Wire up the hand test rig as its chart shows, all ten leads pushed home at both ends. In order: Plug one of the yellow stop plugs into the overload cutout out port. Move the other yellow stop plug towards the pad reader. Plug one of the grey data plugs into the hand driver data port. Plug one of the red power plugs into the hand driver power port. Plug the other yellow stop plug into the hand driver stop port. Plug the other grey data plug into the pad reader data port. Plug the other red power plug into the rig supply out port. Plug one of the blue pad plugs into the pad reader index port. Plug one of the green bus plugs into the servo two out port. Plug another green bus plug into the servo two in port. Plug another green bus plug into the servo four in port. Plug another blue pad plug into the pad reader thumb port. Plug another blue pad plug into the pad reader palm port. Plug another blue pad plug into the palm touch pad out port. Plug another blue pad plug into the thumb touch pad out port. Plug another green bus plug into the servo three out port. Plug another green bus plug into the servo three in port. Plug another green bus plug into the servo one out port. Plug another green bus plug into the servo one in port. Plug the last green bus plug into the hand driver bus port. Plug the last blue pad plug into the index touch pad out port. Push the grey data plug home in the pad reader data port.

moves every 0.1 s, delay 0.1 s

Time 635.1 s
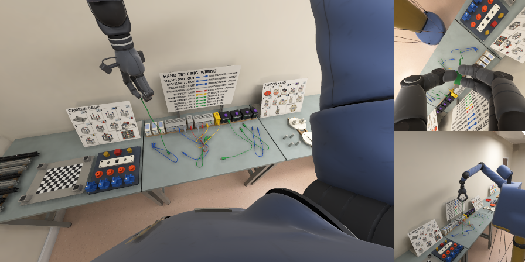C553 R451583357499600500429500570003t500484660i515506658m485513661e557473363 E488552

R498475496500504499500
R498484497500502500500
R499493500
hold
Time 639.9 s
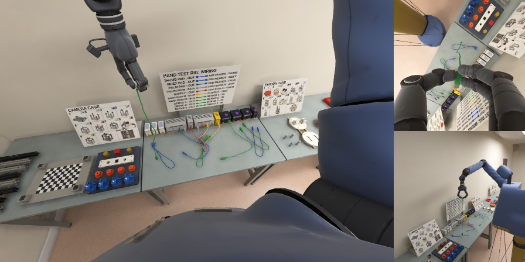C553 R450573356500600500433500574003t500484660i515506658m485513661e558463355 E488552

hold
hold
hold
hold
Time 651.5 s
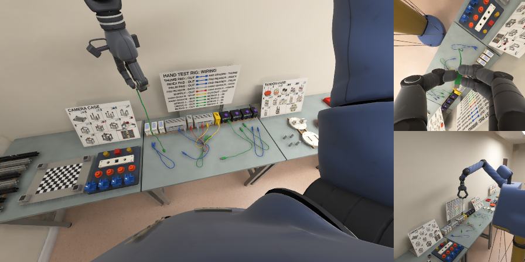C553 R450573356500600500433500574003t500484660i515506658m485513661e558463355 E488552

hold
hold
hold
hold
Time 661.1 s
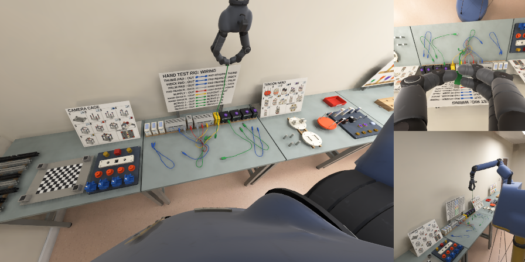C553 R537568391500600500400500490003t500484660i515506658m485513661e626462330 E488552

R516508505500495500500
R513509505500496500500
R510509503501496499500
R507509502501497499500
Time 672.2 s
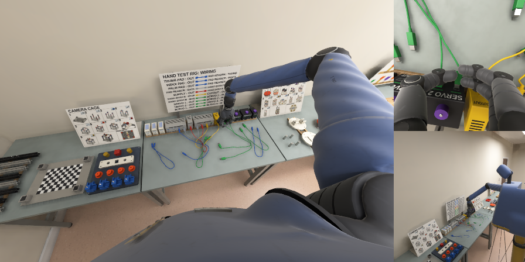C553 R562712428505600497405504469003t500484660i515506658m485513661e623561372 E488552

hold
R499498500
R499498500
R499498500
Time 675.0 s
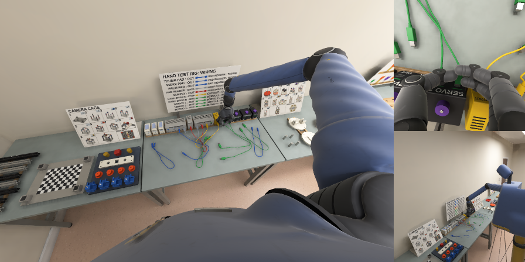C553 R562712431505600497405504469000t500485660i515500655m485514662e621562373 E488552

R498498503
R498499504
R498499504
R498498504
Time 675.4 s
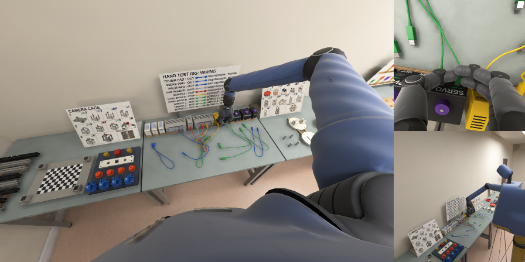C553 R562712432505600497405504469000t500486660i515500655m485514662e621562373 E488552

R498498504
hold
R498498503
hold
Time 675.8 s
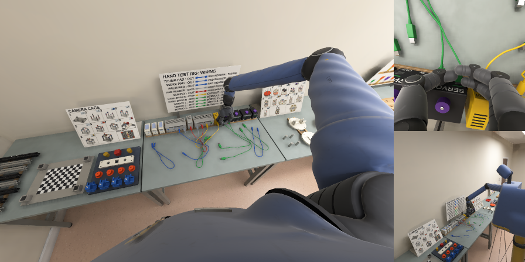C553 R562712433505600497405504469000t500486660i515500655m485514662e620562373 E488552

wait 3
Rt500509494m500486492
R499498499t500503498m500496498
Rt500499500i500501500m500501500
R500498498t500498500i500503500m500503500
R500499497504500499500t500496500i500504500m500504500
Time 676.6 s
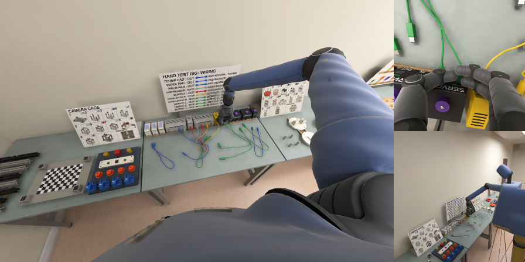C553 R561712433505600497405504469000t500485660i515500655m485514662e620562373 E488552

R499499495507499499500t500495500i500511502m500505500
R500499494t500497499i500511503m500502498
R501500494502500500500t500500499i500510503m500499498
R500501497i500506502
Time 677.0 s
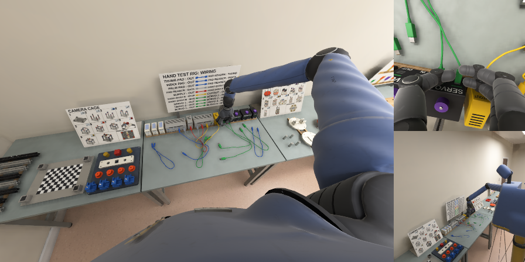C553 R562712432506600503405507468011t500481660i515510657m485519662e623562371 E488552

R499501498i500504502
hold
hold
hold
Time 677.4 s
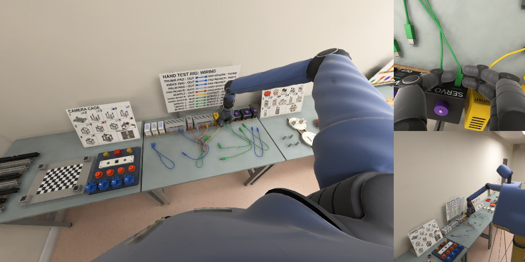C553 R562713431506600504405507469012t500482659i515516659m485517660e624562371 E488552

R500499499499500503500
R500500500498501505500
R500500500499501504500
hold
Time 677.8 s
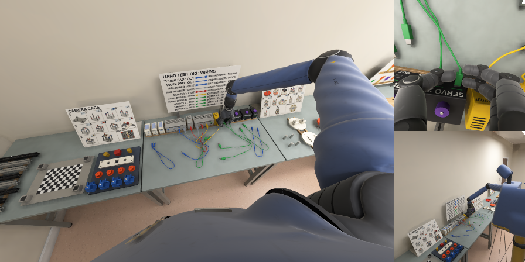C553 R562713432501600502405502469012t500482659i515516660m485517660e626563370 E488552

hold
Rt500504500i500497501m500495500
Rt500505500i500496501
Rt500505500i500495500m500495500
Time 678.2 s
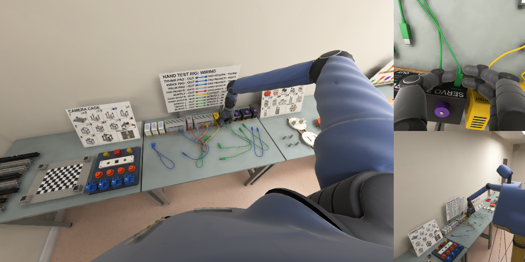C553 R562713432501600502405501469009t500484659i515515660m485515661e626563370 E488552

Rt500499500i500495500m500500499
Rt500500499i500499499m500498498
R500499499t500503497i500498498m500496497
Rt500504498m500496499
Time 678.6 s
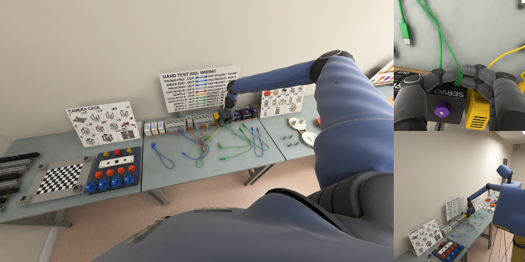C553 R562713432501600502405501469007t500484659i515512660m485515660e627563370 E488552

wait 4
Ri500498499
R499499500
R498498501
R498498502
R499498502
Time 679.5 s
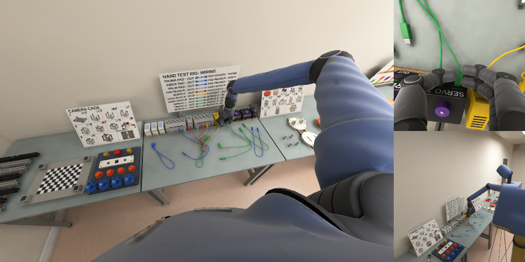C553 R562713432501600502405501469006t500484659i515512659m485514661e626563370 E488552

R499499502
R499499502t500504498i500498500m500495498
R498499502
R498498503t500505497i500498499m500494497
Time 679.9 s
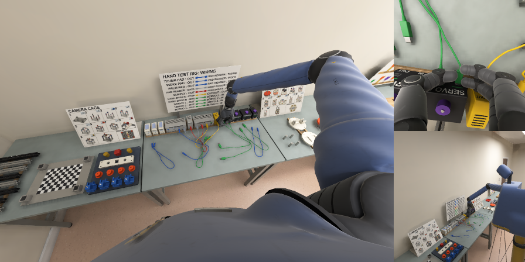C553 R562713433501600502405501469005t500485659i515510659m485515661e626564370 E488552

hold
R498498501t500506497i500498499m500493497
hold
Rt500507496i500497499m500492496
hold
Rt500508496m500490496
Rt500509495i500496498m500490495
hold
Rt500505498i500498499m500494498
R498498499t500499500i500501500m500499500
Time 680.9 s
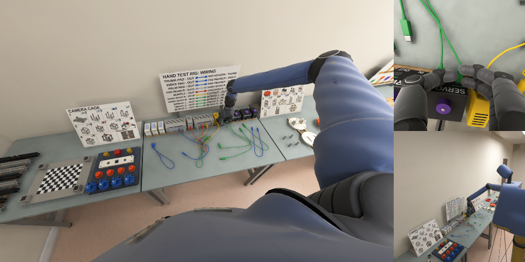C553 R562713434501600502405501469003t500485659i515508658m485515661e625564370 E488552

R498497498t500498500i500502500m500501500
R499497496t500497500i500504500m500503500
R500497495499502500500t500497500i500504500m500504500
R500497494498505500500i500506501m500501500
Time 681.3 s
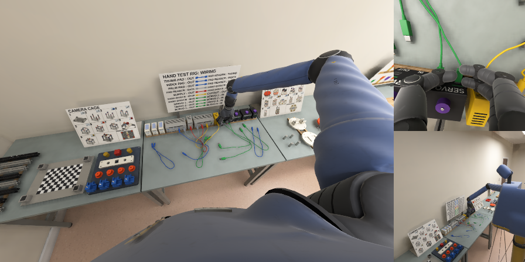C553 R561712433501600502405501469007t500484659i515509658m485516661e626563370 E488552

R501498492499505500500i500505501m500500499
R501498489500503500500i500504501m500499499e503500498
R501498489
hold
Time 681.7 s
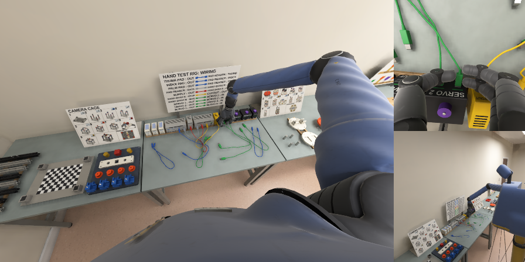C553 R562713430500600501403500475012t500482659i515515659m485517661e628564369 E488552

hold
hold
Rt500502499m500499499
Rt500504498i500498499m500497498
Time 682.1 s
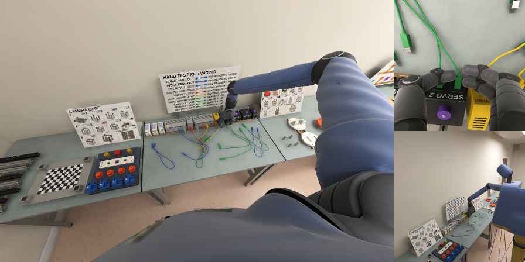C553 R562713429500600501403500475013t500482659i515516660m485517660e628564369 E488552

Rt500501499i500500501m500499499
Rt500502500i500499500m500498500
Rt500502499i500498499m500498499
R499499499m500498500
Rt500503501i500496501m500496501
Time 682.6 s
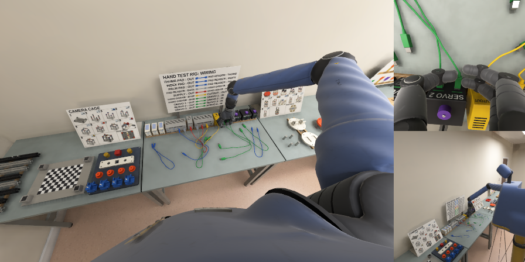C553 R562713429500600501403500475007t500485657i515514659m485514659e628564369 E488552

hold
Rt500503501i500496501m500496501
Rt500504501i500495500m500496501
Rm500496501
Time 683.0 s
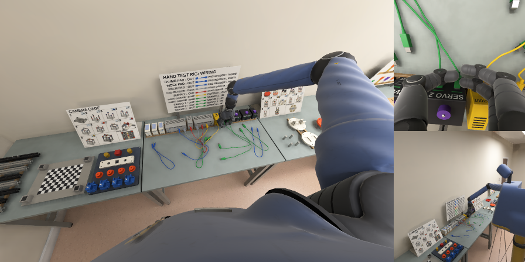C553 R562713429500600501403500475000t500488658i515511660m485511659e628564369 E488552

Rt500500499i500499499m500499500
Rt500503498i500497499m500498499
Rt500503498i500497499m500497499
Ri500497499
hold
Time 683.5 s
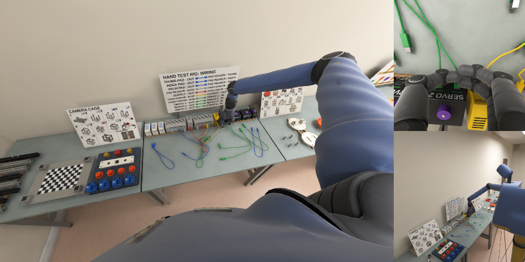C553 R562713429500600501403500475000t500492657i515506659m485506659e628564369 E488552

Rt500502499
Rt500501500i500499500m500500499
Rt500496500i500504500m500504500
Rt500492501i500509501m500509501
Rt500490501i500510500m500510501
Ri500507501
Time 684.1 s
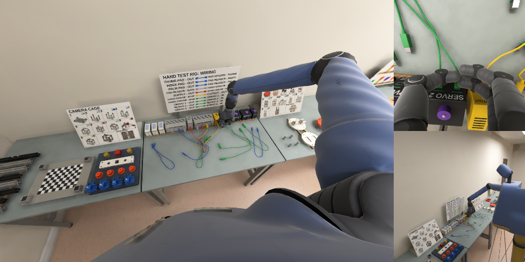C553 R562713429500600501403500475000t500488658i515509660m485509659e628564369 E488552

Rt500497500m500506501
Ri500501500m500503501
Rm500500501
R499498499499501500500m500499500
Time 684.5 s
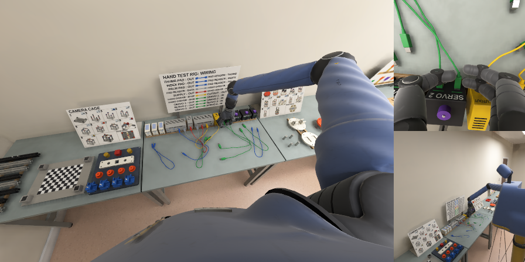C553 R562713429500600501403500475012t500482658i515516660m485518660e628564369 E488552

R498498498499503500500
R497499498500503500500
R497500497500502500500
hold
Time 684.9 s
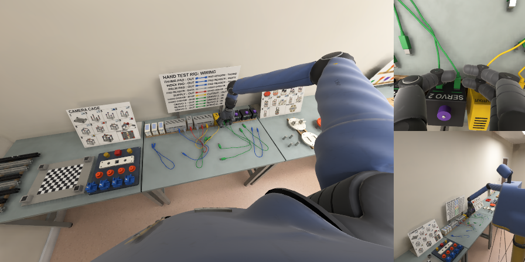C553 R561714429500600500402500479012t500482658i515516660m485517660e628565369 E488552

hold
R499499499
hold
hold
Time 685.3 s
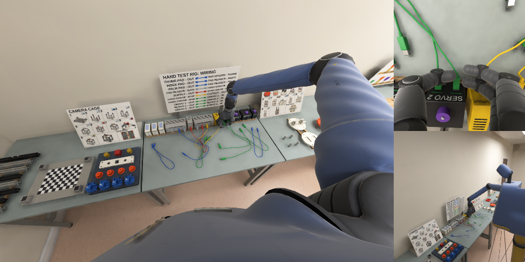C553 R561714428500600499402500479012t500482658i515516660m485517660e627565369 E488552

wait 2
R499497499
R499497500
R498498501
R498498501
R499498501
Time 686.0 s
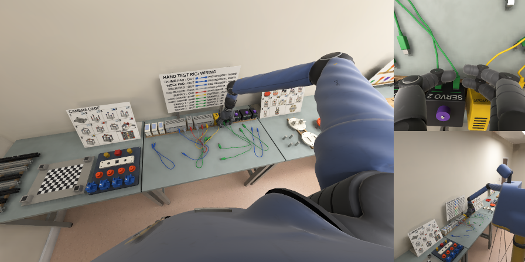C553 R561714429500600499402500479012t500482658i515516660m485517660e627565369 E488552

R500499501
R499499501
R498498502
R498498503
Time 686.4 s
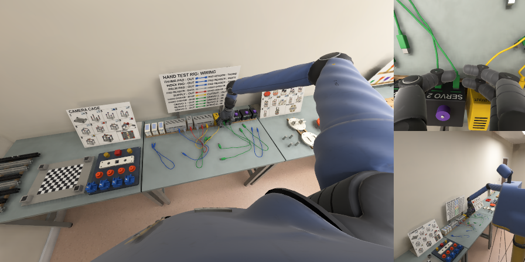C553 R561714429500600499402500479012t500482658i515516660m485517660e627565370 E488552

hold
R498498504t500500501
hold
hold
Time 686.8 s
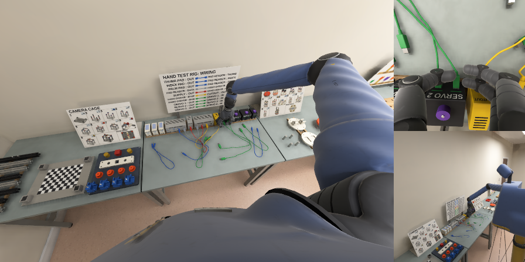C553 R561714430500600499402500479012t500482658i515516660m485517660e626565370 E488552

hold
hold
Rt500501500
R497498503
R497497504
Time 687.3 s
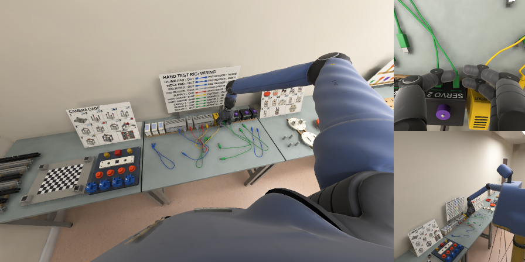C553 R561714430500600499402500479012t500482659i515516660m485517660e626565370 E488552

hold
R497497505
R497498506
hold
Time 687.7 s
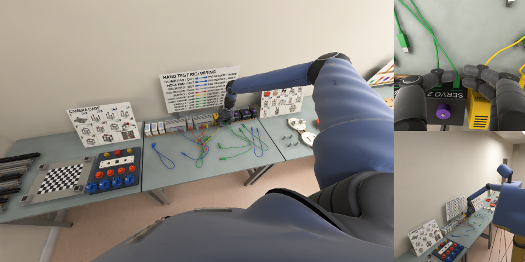C553 R561714431501600499402500479012t500482658i515516660m485517660e626565371 E488552

hold
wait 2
R497497502t500499501
R498496499
R499496498
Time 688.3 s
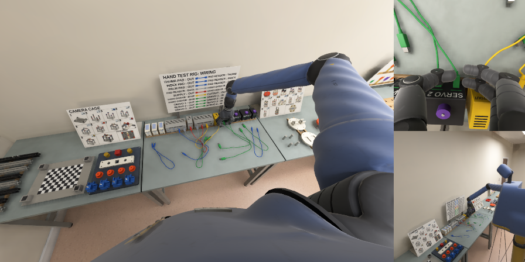C553 R561713431500600499402500480012t500482659i515516660m485517660e626565370 E488552

R500494497
R500490495
R500487494
R500491495
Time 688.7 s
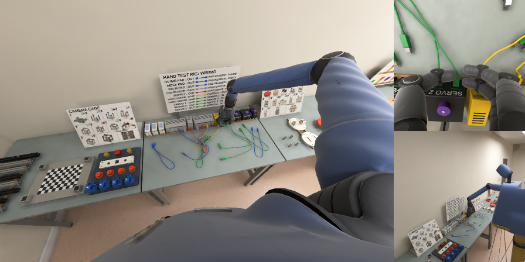C553 R561711429500600500402500479012t500482659i515516660m485517660e628564369 E488552

R500496498
hold
hold
R499494497t500498499i500502500m500502500
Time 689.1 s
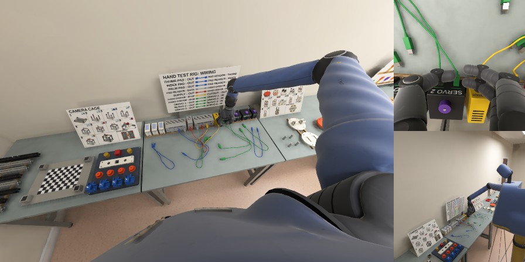C553 R561710428500600500402500479012t500482659i515516660m485517660e629563368 E488552

R501489495t500496499i500504500m500504500
R504483492500499500500t500494500i500507500m500506500e508491496
R510481490500498500500i500505500
R523489490500496500500
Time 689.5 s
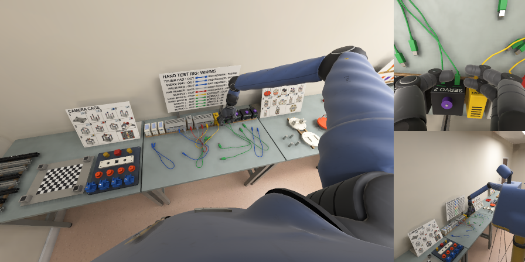C553 R563703426500600500402500478022t500477659i515521660m485521660e631558367 E488552

R535499492500494500500t500499500
R541506492500493500500e523500484
R542506492500493500500
R542506491500493500500
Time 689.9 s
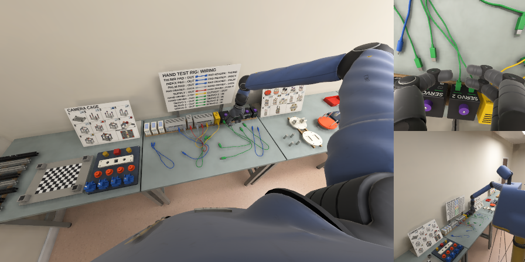C553 R578701423500600500405500469025t500475659i515523660m485523660e641553361 E488552

R541506492501493500500e526510478
R536513491500494500500
R528519493500496500500
R515525497
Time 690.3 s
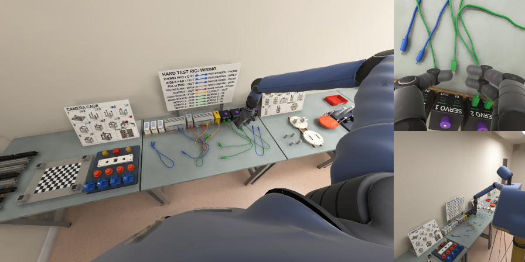C553 R595705420499600500408499460025t500475659i515523660m485523660e652556352 E488552

R504528499500499500500
R499521500
R499511499
R500504498
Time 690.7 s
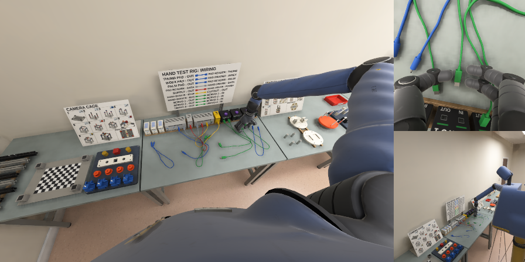C553 R597717420499600500409499459025t500475659i515523660m485523660e651562352 E488552

hold
hold
hold
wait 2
Rt500505500i500496500m500496500
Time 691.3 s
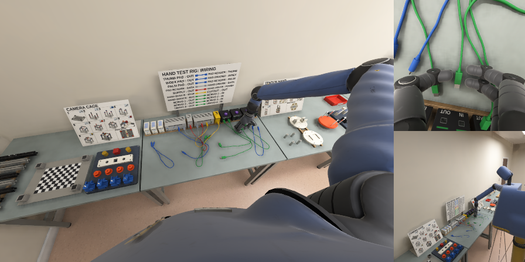C553 R597717420499600500409499459025t500475659i515523660m485523660e651562352 E488552

Rt500506500i500495500m500495500
Ri500495500m500495500
Rt500503500i500495500m500495500
Rt500503500i500495500m500495500
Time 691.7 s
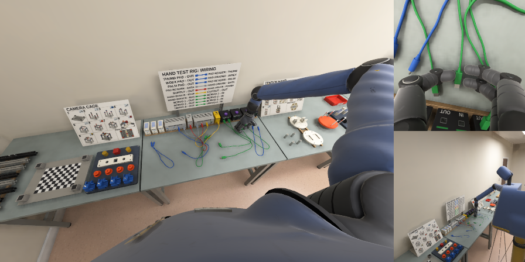C553 R597717420499600500409499459014t500481659i515518660m485518660e651562352 E488552

Rt500503500i500495500m500495500
Rt500504500i500495500m500495500
Rt500501500i500495500m500498500
Rt500499500i500495500m500500499
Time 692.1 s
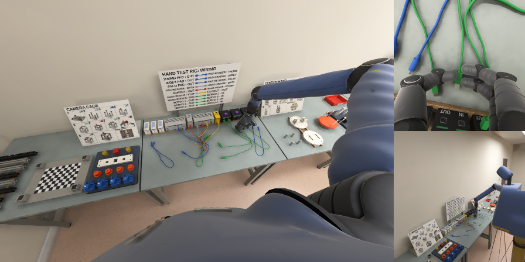C553 R597717420499600500409499459007t500484659i515512660m485514661e651562352 E488552

Rt500501499i500500499m500499499
Rt500503498i500500499m500497499
Rt500504498i500500499m500497499
Ri500499499m500496498
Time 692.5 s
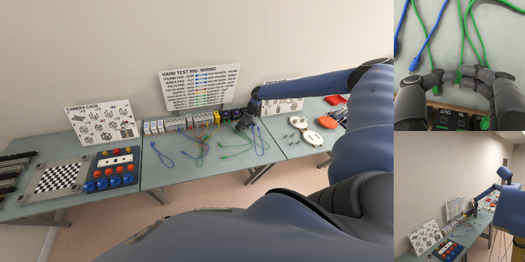C553 R598717420499600500409499459006t500484659i515510659m485514660e651562352 E488552

Rt500504498i500498499m500495498
Rt500505497
hold
R499496499t500506497i500498499m500494497
R499492498m500493497e503504497
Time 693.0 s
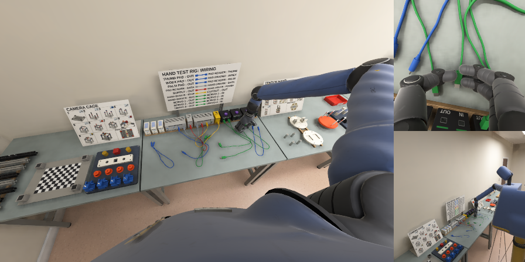C553 R598717420499600500409499459005t500484659i515508658m485514660e651562352 E488552

R501484499t500507496i500498499m500492496e508505493
R503477500
R505472501
R508471501
